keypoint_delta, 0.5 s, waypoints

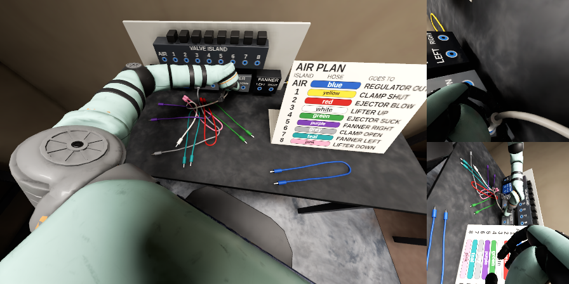R 397 244 76, 24 94 25, -72 0 70, 13, tips 14 22 90, 14 58 91, 5 36 62. L 43 493 574, -43 71 56, -90 -31 -29, 0, tips 15 -32 92, 19 -43 93, 6 -34 57. Base. Head 30 56. Camera 535, -4 87 49, 100 5 0

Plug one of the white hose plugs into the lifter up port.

R500500500496500503503500497t500500500i500500500m500500500 L486485504517521490559531484t499517499i495479496m499498506 B500500500
